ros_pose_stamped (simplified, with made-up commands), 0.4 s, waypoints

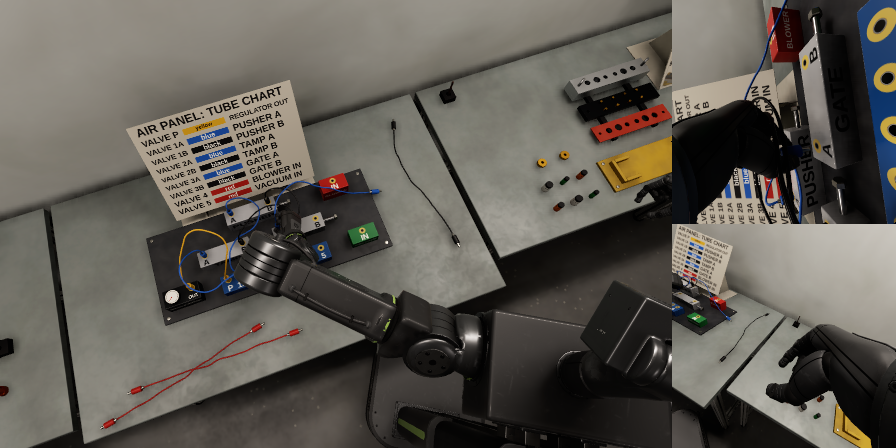R 433 -218 380, -24 35 -91, 82 57 0, 15, tips 13 20 105, 13 58 105, 6 37 62, -8 34 55, -18 33 50. L 353 590 89, 12 70 -71, -99 17 0, 5, tips 12 -26 105, 13 -49 105, 5 -38 54, -9 -36 48, -18 -35 44. Base. Camera -24 353 1220, 34 7 -94, 18 -98 -1
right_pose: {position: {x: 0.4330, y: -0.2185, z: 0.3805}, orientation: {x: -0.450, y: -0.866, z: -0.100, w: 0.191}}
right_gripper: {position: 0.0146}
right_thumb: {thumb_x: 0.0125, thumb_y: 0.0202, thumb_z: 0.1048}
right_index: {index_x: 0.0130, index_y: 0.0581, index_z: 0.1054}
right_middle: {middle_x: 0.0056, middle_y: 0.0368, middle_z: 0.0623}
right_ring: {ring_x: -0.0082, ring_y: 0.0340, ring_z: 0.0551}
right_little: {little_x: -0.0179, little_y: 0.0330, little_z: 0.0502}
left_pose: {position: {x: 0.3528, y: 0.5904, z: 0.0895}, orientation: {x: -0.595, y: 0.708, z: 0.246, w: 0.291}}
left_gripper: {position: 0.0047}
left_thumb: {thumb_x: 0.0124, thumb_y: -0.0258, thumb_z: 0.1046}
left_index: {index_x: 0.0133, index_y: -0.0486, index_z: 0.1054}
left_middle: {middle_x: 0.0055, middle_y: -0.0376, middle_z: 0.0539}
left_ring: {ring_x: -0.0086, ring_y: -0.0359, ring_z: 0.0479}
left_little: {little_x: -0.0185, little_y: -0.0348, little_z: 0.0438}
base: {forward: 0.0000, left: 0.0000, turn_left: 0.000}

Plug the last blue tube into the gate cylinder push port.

right_pose: {position: {x: 0.4330, y: -0.2191, z: 0.3804}, orientation: {x: -0.450, y: -0.867, z: -0.100, w: 0.190}}
right_gripper: {position: 0.0143}
right_thumb: {thumb_x: 0.0126, thumb_y: 0.0210, thumb_z: 0.1048}
right_middle: {middle_x: 0.0055, middle_y: 0.0369, middle_z: 0.0624}
right_ring: {ring_x: -0.0082, ring_y: 0.0341, ring_z: 0.0541}
right_little: {little_x: -0.0174, little_y: 0.0330, little_z: 0.0494}
left_pose: {position: {x: 0.3523, y: 0.5905, z: 0.0836}, orientation: {x: -0.606, y: 0.697, z: 0.218, w: 0.316}}
left_gripper: {position: 0.0000}
left_thumb: {thumb_x: 0.0134, thumb_y: -0.0349, thumb_z: 0.1024}
left_index: {index_x: 0.0142, index_y: -0.0408, index_z: 0.1027}
left_middle: {middle_x: 0.0055, middle_y: -0.0376, middle_z: 0.0549}
left_ring: {ring_x: -0.0088, ring_y: -0.0350, ring_z: 0.0489}
left_little: {little_x: -0.0179, little_y: -0.0348, little_z: 0.0429}
base: {forward: 0.0000, left: -0.0002, turn_left: -0.001}
